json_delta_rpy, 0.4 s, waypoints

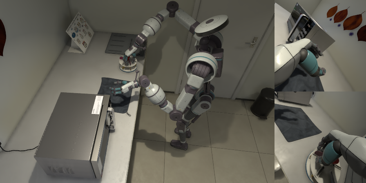R 687 58 114, 0 0 -100, 74 67 0, 31, tips 21 32 154, 34 83 155, 9 84 155. L 648 481 190, 97 0 -26, 0 -100 0, 56, tips 21 -20 153, 34 -96 154, 9 -96 154. Base. Camera 40 1543 1439, 24 -64 -73, -93 -37 2

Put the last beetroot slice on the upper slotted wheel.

{"right": {"position": {"x": 5.3, "y": -19.5, "z": 52.8}, "rotation": {"roll": 0.0, "pitch": -0.1, "yaw": -1.5}, "thumb": {"thumb_x": 0.1, "thumb_y": -0.5, "thumb_z": 0.0}, "index": {"index_x": 0.0, "index_y": 0.1, "index_z": 0.0}, "middle": {"middle_x": 0.0, "middle_y": 0.1, "middle_z": 0.0}}, "left": {"position": {"x": -0.4, "y": 0.3, "z": 0.2}, "thumb": {"thumb_x": 0.3, "thumb_y": -0.6, "thumb_z": 0.3}, "index": {"index_x": 0.0, "index_y": -0.3, "index_z": 0.0}, "middle": {"middle_x": 0.0, "middle_y": -0.1, "middle_z": 0.1}}, "base": {"forward": 0.0, "left": -0.1, "turn_left": 0.0}}
